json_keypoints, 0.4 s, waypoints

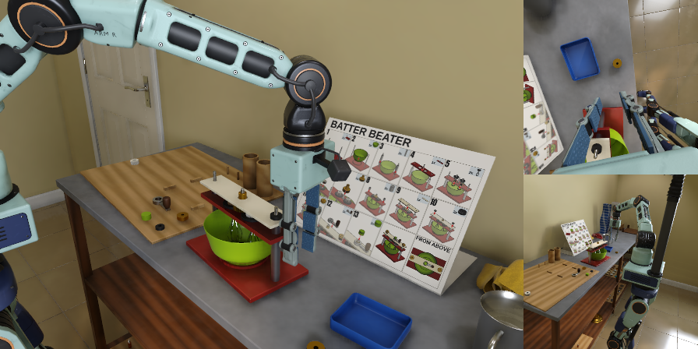R 404 -507 170, 1 -1 -100, -99 -11 0, 42. Base. Camera -59 -905 559, 63 67 -39, 73 -68 0
{"arm": {"points": [403.5, -506.2, 290.1, 435.0, -503.7, 170.2, 373.4, -510.3, 169.9]}, "base": [0.0, 0.0, 0.000]}

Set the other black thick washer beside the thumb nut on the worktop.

{"arm": {"points": [436.2, -439.7, 347.0, 467.2, -439.8, 227.0, 405.3, -438.8, 227.0]}, "base": [-0.1, -0.2, 0.000]}
